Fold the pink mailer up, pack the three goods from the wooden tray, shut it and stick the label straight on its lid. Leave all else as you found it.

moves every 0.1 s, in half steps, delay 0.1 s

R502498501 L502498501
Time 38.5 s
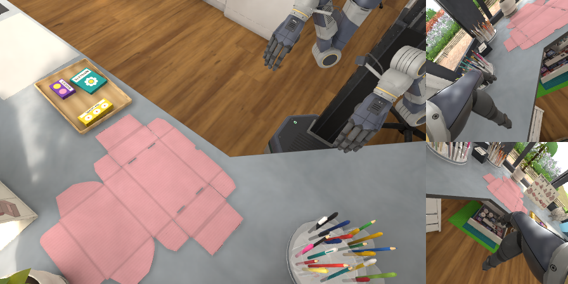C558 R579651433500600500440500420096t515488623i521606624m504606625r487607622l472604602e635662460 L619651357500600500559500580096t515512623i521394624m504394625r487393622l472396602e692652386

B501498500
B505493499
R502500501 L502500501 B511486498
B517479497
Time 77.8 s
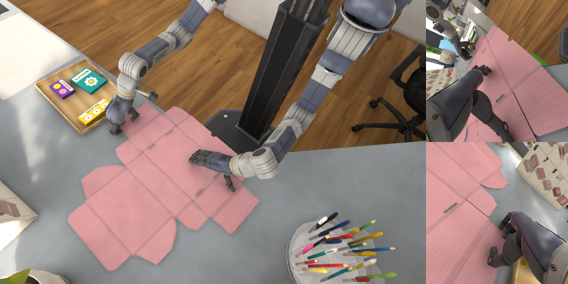C558 R445700383507599509439512422028t516517607i516576608m506544574r490540566l479539560e487664468 L523701339478595479574502432096t516537605i521370607m503370608r487369605l470376584e597673385

R504492502
R503488500i500501500 Lt501500500
R500488500
R501488502
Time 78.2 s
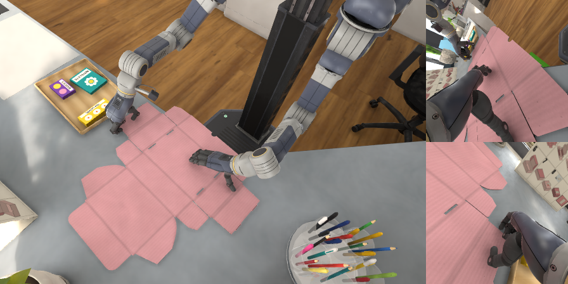C558 R445698383507599509439512422029t516517607i516577608m506544574r490540566l479539560e487664468 L523701339478595479574502432096t515537605i521370607m503370608r487369605l470376584e597673385

R501490502 Lt501500500
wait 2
Lt501500500
hold
R506496498500494500500 L504494502t500492507i501509508m501509507r500509508l502508509
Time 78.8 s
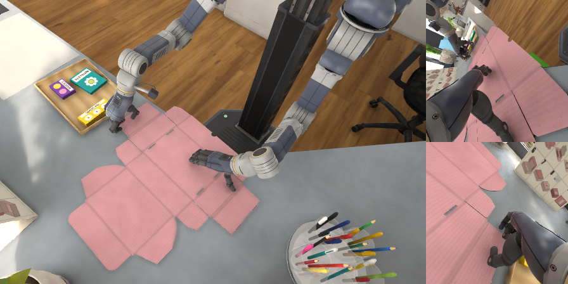C558 R445697383507599509439512422029t516517607i516577608m506544574r490540566l479539560e486663468 L523701339478595479574502432096t515537605i521370607m503370608r487369605l470376584e597673385

R516494494498484501500 L505470503t500487511i500512510m501512510r500513510l502511511
R525494489496476501500 L504454507500496500500i499512509m500512509r500513510l502511511
R529494491496474501500 L500456516503490503500t500492506i499513508m500512508r500513509l501511509
R529494491496474501500 L501468526507484505500t500495504i500512508m500512508r500512507l500509507
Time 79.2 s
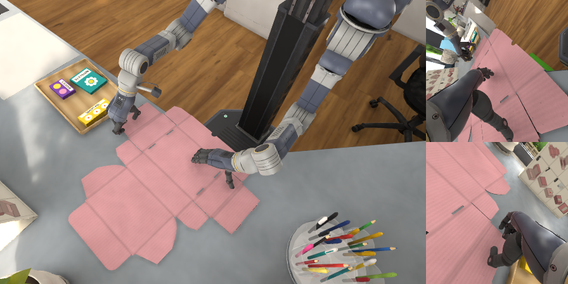C558 R449696381506599509450510414029t516517607i516577608m506544574r490540566l479539560e487664469 L524694340479596479575502434096t515526615i521383617m504382618r487382615l472387596e596673385

R526494488496474501500 L504478531509480508500t500496502i500510506m500510506r500506503l500504503
R525494486496474501500 L505484533512476511500t500496502i500506503m500505503r500505502l500503502
R526494485496474501500e490492501 L506488534512474511500t500495503m500503501
R526494485497476500500 L506488534511474509500t500492505
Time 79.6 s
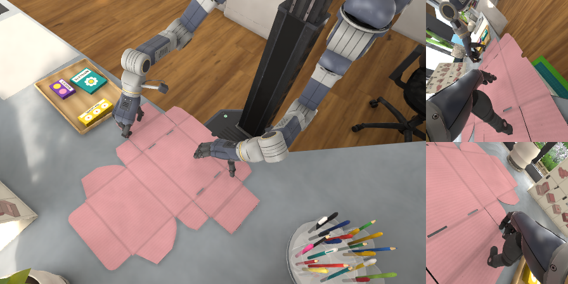C558 R455695377503600506470507405029t516517607i516577608m506544574r490540566l479539560e486663469 L524689348476596484586513450096t515519619i521397625m504393625r487392621l472395602e601675393

R525494486497476500500 L505488533511476509500t500495502i500502501m500504501
R526494485494474500500 L503488534512476511500t501500500i500496499m500501500
R526494488494474500500 L501488534512474511500t500498501m500499500
R528496489496474501500 L502488536511474509500
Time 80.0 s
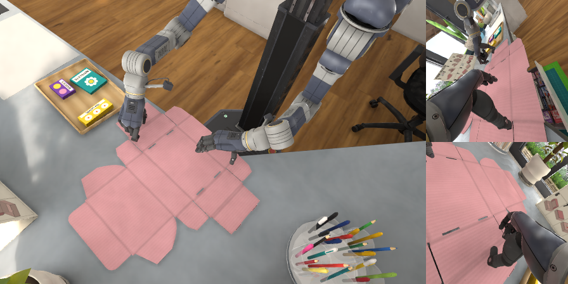C558 R461694374502600504489504401029t516517607i516577608m506544574r490540566l479539560e485662468 L524687355472595487592524470096t515515622i521396625m504395625r487393621l472395602e608675402

R528496489496476501500 L505486539509474511500m500499500
R526494488496476501500 L505486539509474511500
R523494487496474501500 L505488539511476509500
R521498487497474500500 L505492536511476509500
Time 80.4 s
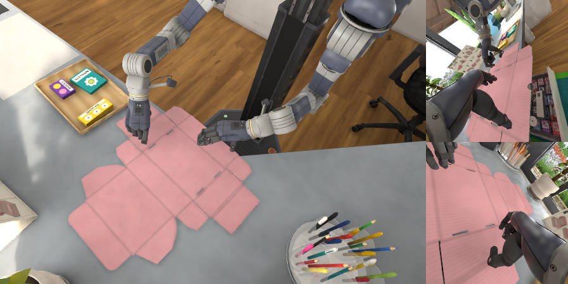C558 R466693371500600501507501400029t516517607i516577608m506544574r490540566l479539560e483661467 L525684363468594488594531488096t515512623i521395625m504394625r487393621l472395602e617673413

R521500487500474500500 L503494534509476511500
R519500486500474500500 L501498528506476513500
R517500485499476498500 L499508520503476516500
R517502485499476498500 L498514515502476517500
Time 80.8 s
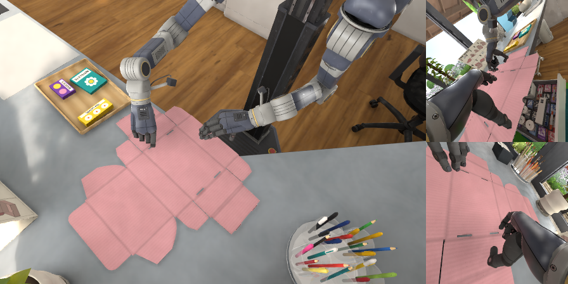C558 R470693367501600500529500404029t516517607i516577608m506544574r490540566l479539560e480659463 L525684370460591487591541510096t515512623i521395625m504394625r487393621l472395602e627669423

R515504487498474501500 L498516515502474517500
R515506487500474500500 L498516513502474517500
R515506487500476500500 L498516513502476517500
R515514490500480500500 L495522512500478516500
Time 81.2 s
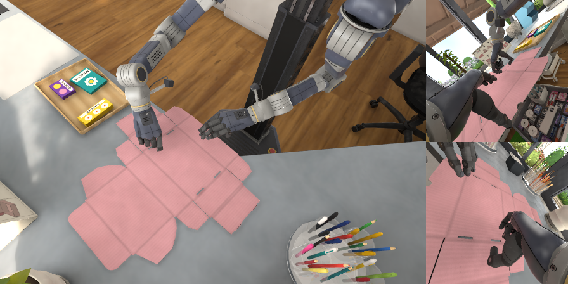C558 R473695364500600500547500412029t516517607i516577608m506544574r490540566l479539560e478656459 L523687372452585480581552528096t515512623i521395625m504394625r487393621l472395602e633663432

R510528494500484500500e495494488 L495530510499482511500
R507526496500490500500 L494540505498486507500
R504512499 L493546498500490503500
L485540486
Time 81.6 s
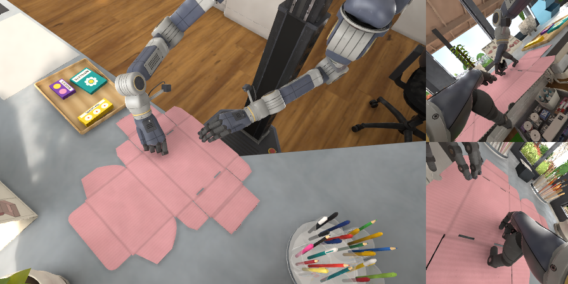C558 R475699363500600501554500416029t516517607i516577608m506544574r490540566l479539560e477655457 L522694373450582474574557536096t515512623i521395625m504394625r487393621l472395602e632661436

R501500502 L475526471500498500500
L476514470
L490504485
hold
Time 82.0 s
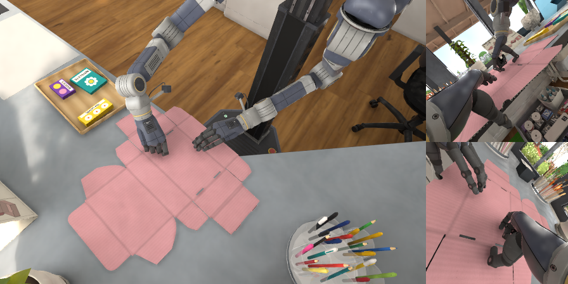C558 R475700363500600501554500416029t516517607i516577608m506544574r490540566l479539560e478655457 L517700368450583473574556537096t515512623i521395625m504394625r487393621l472395602e627665432

L501498502
hold
hold
R500502500
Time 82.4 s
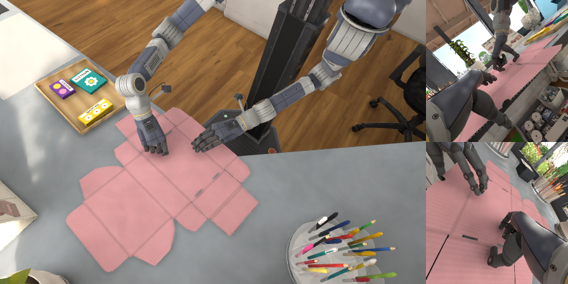C558 R475700363500600501554500416029t516517607i516577608m506544574r490540566l479539560e478655457 L517700368450583473574556537096t515512623i521395625m504394625r487393621l472395602e627665432

R501508502
R503510500
R501510502
hold
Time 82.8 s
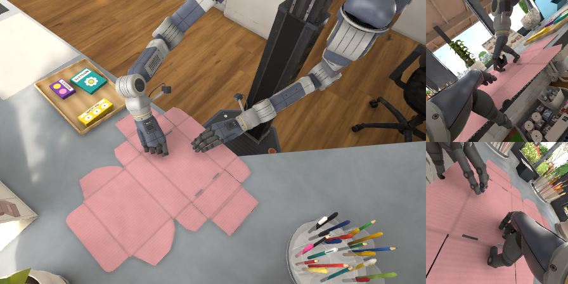C558 R475700363500600500554500416029t516517607i516577607m506544574r490540566l479539560e478655457 L517699368450583473574556537096t515512623i521395625m504394625r487393621l472395602e627665432

hold
R501508502
hold
Ri500499501
Rt499500500
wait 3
R501506502 Le509502486
hold
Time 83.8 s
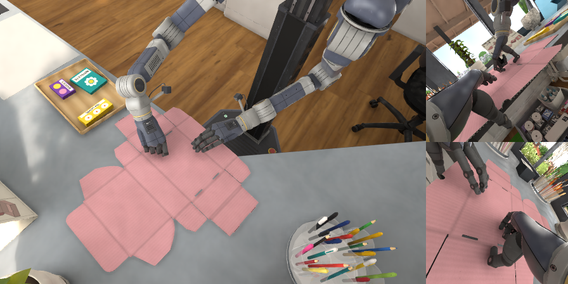C558 R475700363500600500554500416028t516517607i516577607m506544574r490540566l479539560e478655457 L517700368450583473574556537096t515512623i521395625m504394625r487393621l472395602e628665430

Le513504481
R503508503 Le514506477
Ri499501501
L502494499e508502485
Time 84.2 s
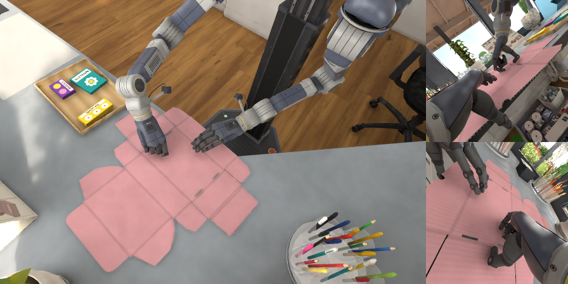C558 R475700363500600500554500416028t516517607i516576607m506544574r490540566l479539560e478655457 L517700368450582473574557537096t515512623i521395625m504394625r487393621l472395602e630666427

L499486496500500503500
L496476493501500504500
L495470491
L493466492498498501500
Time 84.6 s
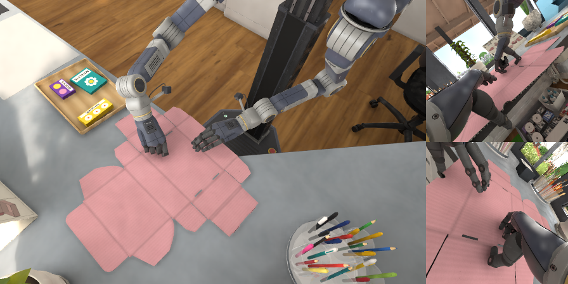C558 R475700363500600500554500416028t516517606i516577607m506544574r490540566l479539560e478655457 L517696367449582474573557538096t515514622i521395625m504394625r487393621l472395602e631667424

L492462494498496501500
R501508504 L492462494500496500500t501495502
Ri499501501 L491462492500496497500t501494502
L488464489502496496500t501493503
